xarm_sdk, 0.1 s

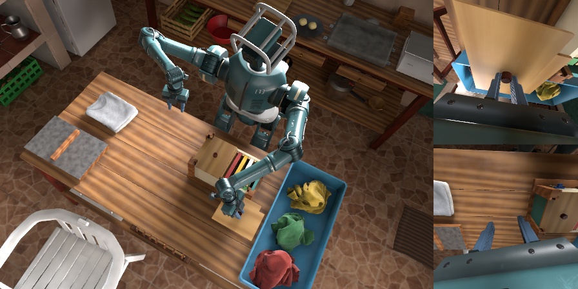R 316 -262 321, 8 2 -100, -25 97 0, 50. L 589 225 217, 0 45 -89, -100 2 0, 21. Base. Camera 1020 252 1548, -45 -18 -88, -47 88 6
right.set_servo_cartesian([316.4, -262.3, 321.4, 179.9, 4.8, -165.3])
right.set_gripper_position(385)
left.set_servo_cartesian([589.3, 224.6, 216.7, 179.7, 26.9, -91.2])
left.set_gripper_position(162)
base.move(0.0, 0.0, 0.0)

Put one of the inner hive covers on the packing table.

right.set_servo_cartesian([316.3, -262.2, 321.4, 179.9, 4.8, -165.3])
left.set_servo_cartesian([590.5, 226.1, 174.3, 179.9, 26.9, -90.7])
left.set_gripper_position(2)
base.move(-0.1, -0.2, 0.0)
